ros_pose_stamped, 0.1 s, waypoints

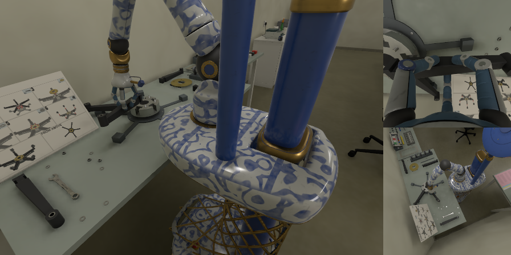R 472 55 915, 4 12 -99, 27 95 13, 35, tips 0 -26 145, 20 8 143, -25 16 146. Base. Camera -207 488 1296, 49 -66 -56, -82 -58 -3
pose: {position: {x: 0.4715, y: 0.0554, z: 0.9153}, orientation: {x: 0.137, y: 0.988, z: 0.062, w: 0.014}}
gripper: {position: 0.0353}
thumb: {thumb_x: 0.0000, thumb_y: -0.0259, thumb_z: 0.1450}
index: {index_x: 0.0199, index_y: 0.0076, index_z: 0.1434}
middle: {middle_x: -0.0255, middle_y: 0.0156, middle_z: 0.1465}
base: {forward: 0.0000, left: 0.0000, turn_left: 0.000}

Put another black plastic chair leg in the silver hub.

pose: {position: {x: 0.4722, y: 0.0535, z: 0.9041}, orientation: {x: 0.125, y: 0.990, z: 0.061, w: 0.017}}
gripper: {position: 0.0197}
thumb: {thumb_x: 0.0000, thumb_y: -0.0203, thumb_z: 0.1430}
index: {index_x: 0.0149, index_y: 0.0086, index_z: 0.1420}
middle: {middle_x: -0.0141, middle_y: 0.0069, middle_z: 0.1415}
base: {forward: -0.0005, left: -0.0002, turn_left: 0.000}
